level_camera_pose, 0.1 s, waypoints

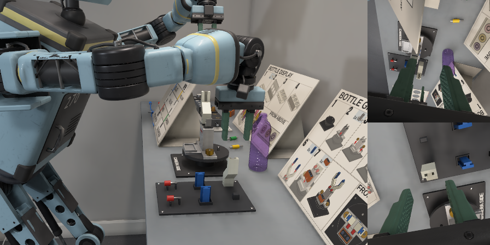R 139 266 820, -1 100 5, -99 0 -13, 45. L 85 59 1234, 4 93 -37, 100 0 10, 33. Base. Camera 425, 1 28 96, 100 -3 0
R535566455499600505401500487045 L521515559504593463600500510033 B500500500

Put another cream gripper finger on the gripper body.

R535573454499600505401500487045
